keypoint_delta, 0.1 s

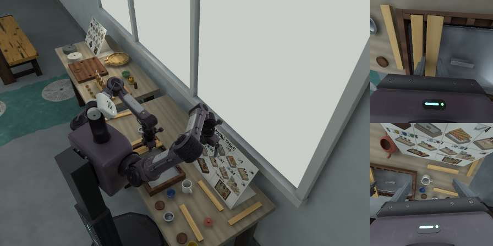R 108 1125 986, 0 100 0, 75 0 -67, 110. L -243 1360 1201, -13 98 16, 52 21 -83, 29. Base. Camera 1440, -1 69 73, 100 1 0

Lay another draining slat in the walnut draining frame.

R500500500 L498501501485493524515505476 B500500500
